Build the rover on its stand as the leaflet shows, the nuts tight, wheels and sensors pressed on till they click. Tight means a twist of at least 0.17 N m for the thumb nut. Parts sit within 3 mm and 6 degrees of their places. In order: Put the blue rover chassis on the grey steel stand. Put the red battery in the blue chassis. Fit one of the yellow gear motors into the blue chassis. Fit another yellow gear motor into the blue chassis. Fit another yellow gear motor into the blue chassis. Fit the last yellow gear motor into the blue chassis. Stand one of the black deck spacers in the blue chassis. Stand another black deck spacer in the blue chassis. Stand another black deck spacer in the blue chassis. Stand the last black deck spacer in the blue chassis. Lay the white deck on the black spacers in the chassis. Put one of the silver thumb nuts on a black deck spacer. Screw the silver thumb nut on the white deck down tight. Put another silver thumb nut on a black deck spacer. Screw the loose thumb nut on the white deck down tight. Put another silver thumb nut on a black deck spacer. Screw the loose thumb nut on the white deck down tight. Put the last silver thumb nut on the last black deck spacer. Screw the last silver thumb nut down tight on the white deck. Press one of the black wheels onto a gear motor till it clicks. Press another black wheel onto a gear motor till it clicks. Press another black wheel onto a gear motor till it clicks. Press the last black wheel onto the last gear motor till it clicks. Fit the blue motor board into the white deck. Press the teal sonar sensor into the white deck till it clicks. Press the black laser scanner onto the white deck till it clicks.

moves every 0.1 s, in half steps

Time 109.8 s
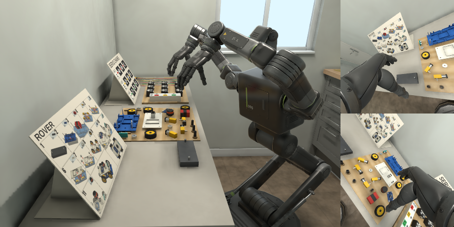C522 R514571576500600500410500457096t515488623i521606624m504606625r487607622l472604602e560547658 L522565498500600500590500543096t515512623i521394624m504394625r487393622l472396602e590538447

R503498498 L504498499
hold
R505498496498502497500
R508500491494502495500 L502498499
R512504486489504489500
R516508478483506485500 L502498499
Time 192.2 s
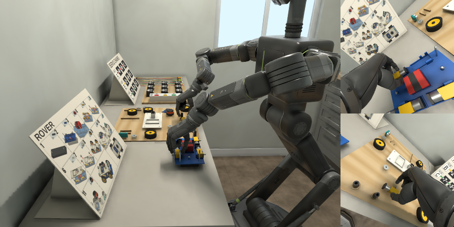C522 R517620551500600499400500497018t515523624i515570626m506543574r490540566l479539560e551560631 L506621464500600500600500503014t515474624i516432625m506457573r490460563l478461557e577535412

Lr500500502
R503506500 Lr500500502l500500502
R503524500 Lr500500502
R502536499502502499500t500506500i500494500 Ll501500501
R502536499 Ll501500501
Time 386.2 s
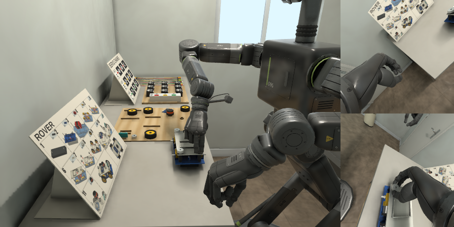C522 R527613453500600501468501405016t514531624i524563625m506562625r490543556l478542551e522540551 L530596364500600500597500477005t515463624i524444625m506443625r490460566l478461560e629539342

R504498502498592501500
R503500500498606501500e492546443
R503500500500620500500
R502498499501628502500
R502498499501632502500e506550377
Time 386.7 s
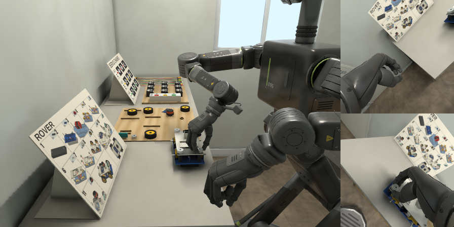C522 R527613453500600499404500472016t514531624i524562625m506562625r490543556l478542551e520553536 L531596364500600500597500477005t515463624i524444625m506443625r490460566l478461560e630540342

R502498499503630500500e512520372
R503498500503628500500e514486378
R503498500503610500500e517486401
R501498502503586500500e516492429
R501498502502552499500t505512497r499501500
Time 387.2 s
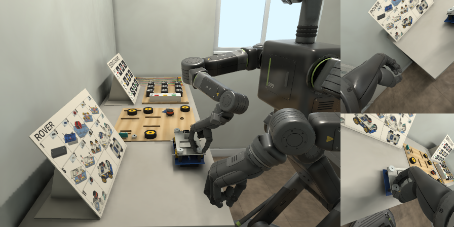C522 R527613452499600499417500555016t514532624i524562625m506563625r490543556l478542551e523554512 L531596364500600500597500477005t515463624i524444625m506443625r490460566l478461560e629540342

hold
R502498503502506499500
hold
hold
hold
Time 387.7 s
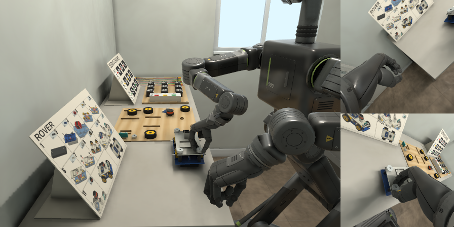C522 R527613453500600500423500563016t516532624i524563625m506563625r490543556l478542551e524554510 L531596364500600500597500477005t515463624i524444625m506443625r490460566l478461560e629539342

hold
Rt503510497
R501496502t501504499i500497499m500498499
Rt500499500i500501500m500501500e499490498
R501494502500496500500t500499500i500501500
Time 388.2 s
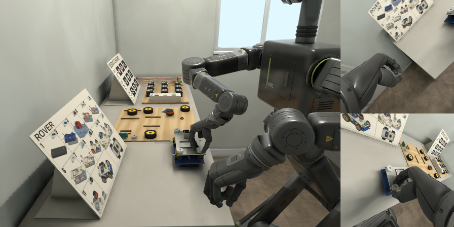C522 R527613453500600500422500563019t515530624i524564626m506564625r490543556l478542551e524554510 L531596364500600500597500477005t515463624i524444625m506443625r490460566l478461560e629539342

R501494502500474500500t500498500i500502500m500502500e493466508
R501492502500448500500t500498500i500502500m500502500
R500490503500414500500t500495500i500504500m500504500
R501490504499388498500m500505500r500500503l500499501e481448577
R500492507500374500500t500496500m500503500r500498506l501498505e483446596
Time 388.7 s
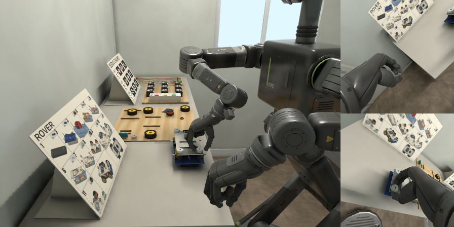C522 R527611452500600500400500504029t515525624i524569626m506570625r490543558l478541551e521544519 L531596364500600500597500477005t515463624i524444625m506443625r490460566l478461560e629539342

R502496506500370500500r501496505l500498504e489450610
R501500504500370500500r500498505l501498504
R500498503499372498500r500499504l501499505e505460608
R500496503499384498500r500501503 Le500498500
R500496503499394498500r500500502
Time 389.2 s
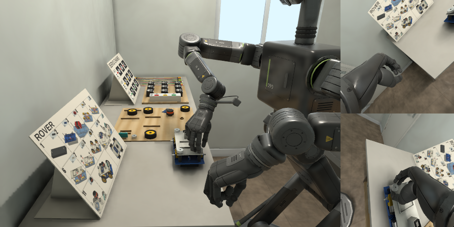C522 R527611453500600502448501415030t515524624i524569626m506570625r490540565l479539559e521533543 L531595364500600500597500477005t515463624i524444625m506443625r490460566l478461560e630540342

R498496501499410498500
R498500501498432497500
R498496501496452498500e512438476
R498496501497462500500e511448471
R497498502498464501500e503486490
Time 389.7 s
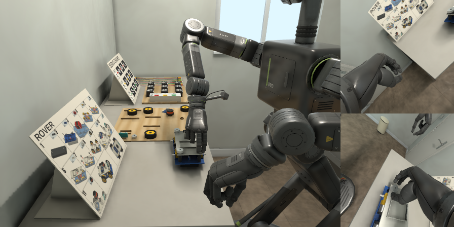C522 R527611453500600500497500400030t515524624i524569626m506570625r490540566l479539559e524518541 L531596364500600500597500477005t515463624i524444625m506443625r490460566l478461560e630540342

R498498501500462500500e491542517
R500498503500462500500
R500500503500452500500e487606535
R501500502500434500500e490630526
R501500502500422500500e494636499
